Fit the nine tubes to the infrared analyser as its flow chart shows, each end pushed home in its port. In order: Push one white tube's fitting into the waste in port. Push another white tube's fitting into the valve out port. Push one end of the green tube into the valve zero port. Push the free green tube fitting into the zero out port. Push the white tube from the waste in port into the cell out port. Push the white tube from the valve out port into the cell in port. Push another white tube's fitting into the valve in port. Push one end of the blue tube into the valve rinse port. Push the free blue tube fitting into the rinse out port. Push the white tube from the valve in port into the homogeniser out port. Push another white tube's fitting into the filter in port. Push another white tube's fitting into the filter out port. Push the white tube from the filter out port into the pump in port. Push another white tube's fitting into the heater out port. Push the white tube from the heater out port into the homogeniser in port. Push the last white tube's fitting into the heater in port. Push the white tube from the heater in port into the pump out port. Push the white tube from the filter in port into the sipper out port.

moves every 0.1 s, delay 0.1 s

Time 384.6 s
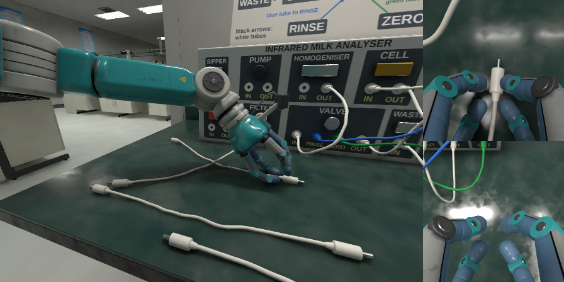C519 R618490284519582554549540423022t500482623i518500623m500518623r482500623e639451190 L535542328566571475522450416022t500518623i518500623m500482623r482500623e431493320 E519519

L502498498500505500500
L501498498500505500500
L500499499
L500501498
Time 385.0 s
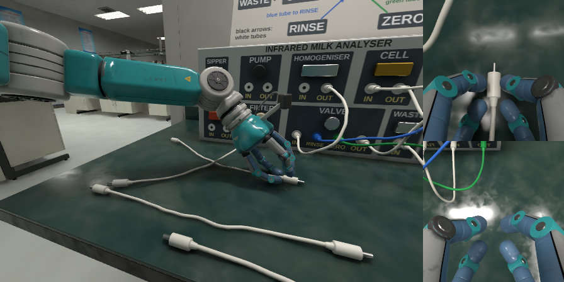C519 R618490284519582554549540423022t500482623i518500623m500518623r482500623e639451190 L536542327564571471517450415022t500518623i518500623m500482623r482500623e433494320 E519519

L500502499
L500501499
L500499499
Lr499500501
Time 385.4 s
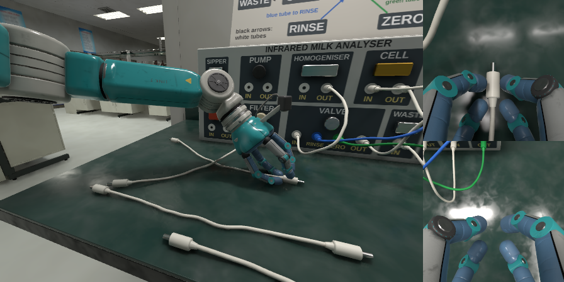C519 R618490284519582554549540423022t500482623i518500623m500518623r482500623e639451190 L536542327564571470516450415021t500518623i518500623m500483623r483500623e434495320 E519519

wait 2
Lm500498501
hold
Lt500499500i499500500m500499501r499500501
Lt500495500i495500500m500504501r504500501
Lt500495500r504500500
Lt500495500i495500500m500505500r505500500
L500498500t500495500i495500500m500506500r506500500
Lt500495500i495500500m500502500r503500500
